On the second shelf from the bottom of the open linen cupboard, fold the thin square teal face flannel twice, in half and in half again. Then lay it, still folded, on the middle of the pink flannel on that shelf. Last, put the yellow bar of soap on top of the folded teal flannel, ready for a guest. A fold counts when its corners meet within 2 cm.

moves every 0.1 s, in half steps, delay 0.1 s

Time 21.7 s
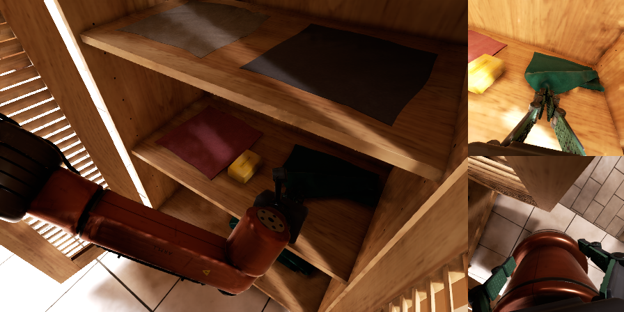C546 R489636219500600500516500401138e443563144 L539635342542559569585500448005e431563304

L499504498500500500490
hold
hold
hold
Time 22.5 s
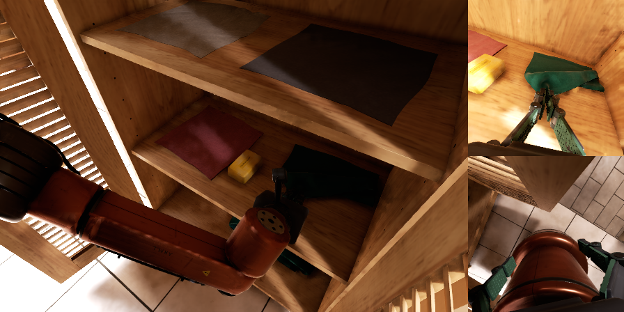C546 R489636219500600500516500401138e443563144 L539635342542559569585500448004e431563304

L499468511500504500500
L502452517500504500500
L501444528502506499500
L504438541503508497500
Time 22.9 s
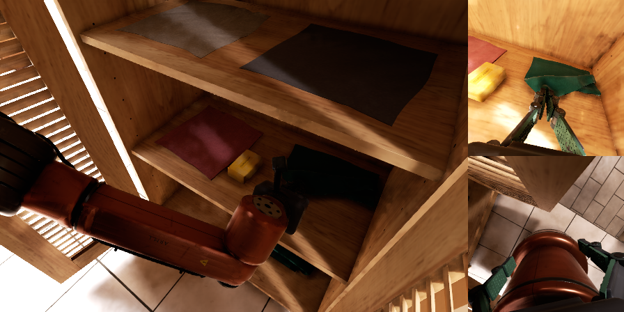C546 R489636219500600500516500401138e443563144 L539628345544559568584500445004e427563307

L504444560505508496500
L508452573505508496500
L511466583503508497500
L514480586502508499500
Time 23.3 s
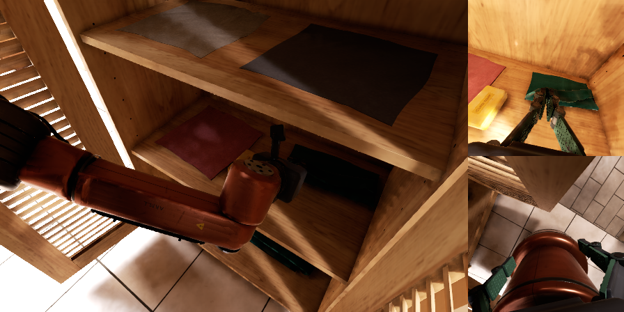C546 R489636219500600500516500401138e443563144 L541618360549556566581500441004e424560316

L515498588498510501500
L517514586495510504500
L517532578492510507500
L518544566489508509500
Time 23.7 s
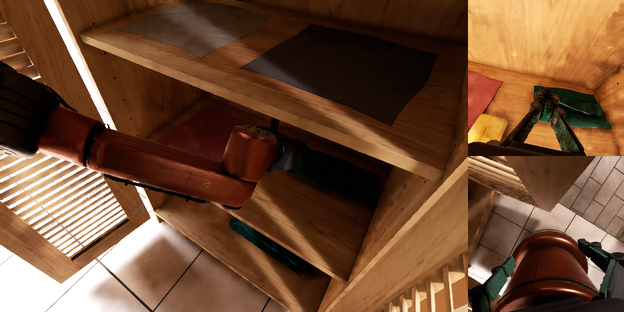C546 R489636219500600500516500401138e443563144 L544621374551559563577500437004e426556326

L515552548491508508500
L512552532492508507500
L506544516495506504500
L505530509497504503500
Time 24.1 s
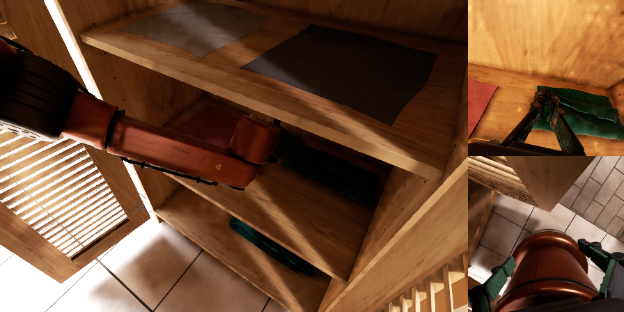C546 R489636219500600500516500401138e443563144 L546630381551564557575500433004e432554330

hold
L502506499498502501500
hold
hold
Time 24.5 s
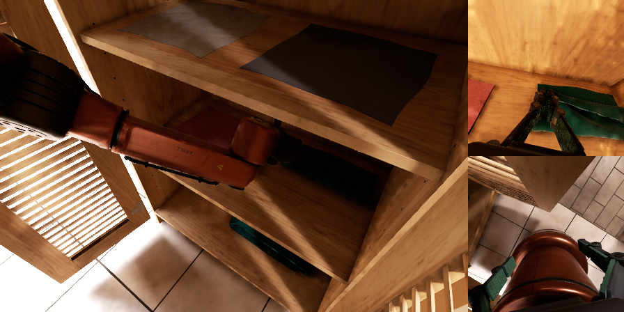C546 R489636219500600500516500401138e443563144 L546632381551565556574500433004e434554330

hold
L500498500500500500528
hold
hold
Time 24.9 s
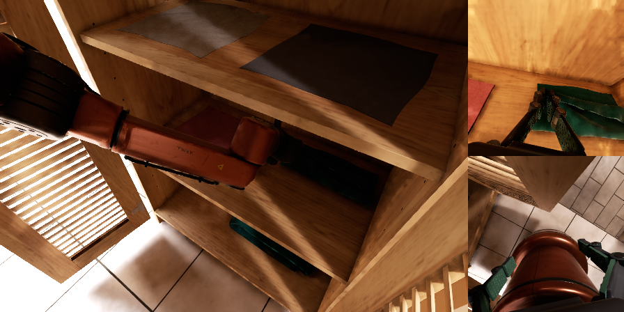C546 R489636219500600500516500401138e443563144 L547632381551565556574500433014e434554330

hold
hold
hold
hold
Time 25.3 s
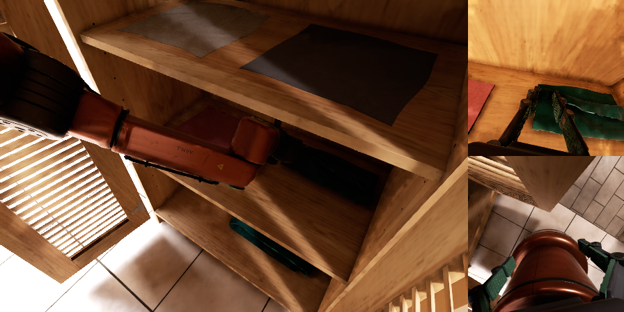C546 R489636219500600500516500401138e443563144 L547632381551565556574500433032e434554330

hold
hold
hold
L497490497
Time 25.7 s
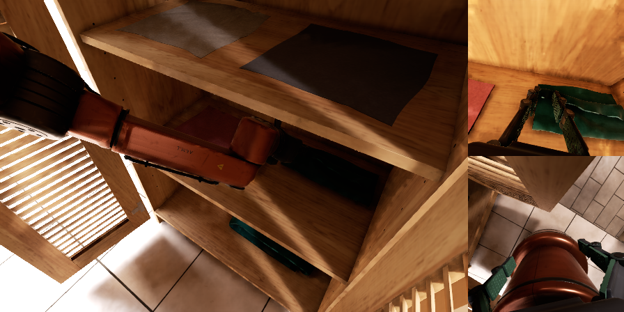C546 R489636219500600500516500401138e443563144 L547632381551565556574500433032e434554330

L495478494
L491462489e474498504
L489452481500500500528
L494456460503498497500
